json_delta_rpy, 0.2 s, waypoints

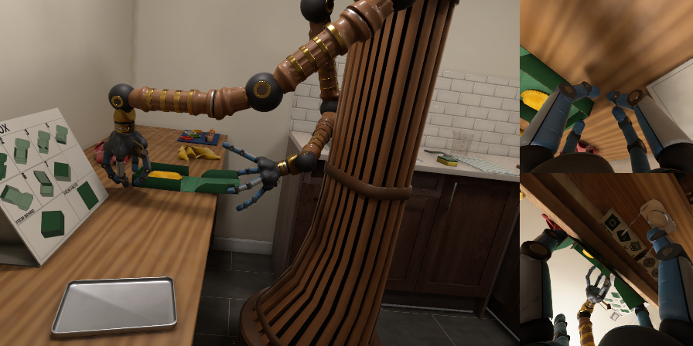R 372 -110 868, 88 -25 -40, 27 96 1, 175, tips 0 -101 179, 105 0 182, 0 94 180, -144 0 159. L 745 -67 883, -6 -22 -97, 28 93 -23, 79, tips 0 15 180, 30 0 179, -2 -84 180, -30 0 179. Camera 733 1163 1297, -33 -90 -28, -94 30 13

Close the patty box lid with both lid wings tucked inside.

{"right": {"position": {"x": 2.9, "y": -1.4, "z": 16.5}, "rotation": {"roll": -0.2, "pitch": 0.0, "yaw": -0.4}, "grip": 0.82, "thumb": {"thumb_x": 0.0, "thumb_y": 2.6, "thumb_z": 0.6}, "index": {"index_x": -0.1, "index_y": 0.0, "index_z": 0.0}, "middle": {"middle_x": 0.2, "middle_y": -6.0, "middle_z": 1.1}, "ring": {"ring_x": 0.7, "ring_y": 0.0, "ring_z": -0.3}}, "left": {"position": {"x": -0.9, "y": 0.2, "z": -3.5}, "rotation": {"roll": 1.0, "pitch": -0.2, "yaw": 0.1}, "grip": 0.39, "thumb": {"thumb_x": 0.0, "thumb_y": 0.2, "thumb_z": 0.1}, "index": {"index_x": -0.5, "index_y": 0.4, "index_z": 0.0}, "middle": {"middle_x": -0.7, "middle_y": 3.5, "middle_z": 0.0}, "ring": {"ring_x": -0.4, "ring_y": 0.1, "ring_z": -0.4}}}
